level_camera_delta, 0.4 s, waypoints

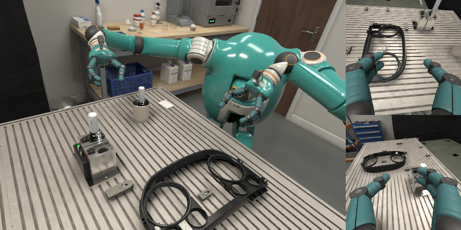R -187 319 685, 41 38 -83, -89 -2 -45, 58, tips 0 -38 146, 12 37 147, -12 37 147. L 226 361 596, -68 62 -38, -51 -3 86, 86, tips 0 53 146, 12 -50 147, -12 -50 147. Camera 563, 5 54 84, 100 -8 0

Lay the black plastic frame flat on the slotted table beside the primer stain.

R500500500500500500501t500500500i500500500m500500500 L442539475497496502482t500489499i500511499m500511499
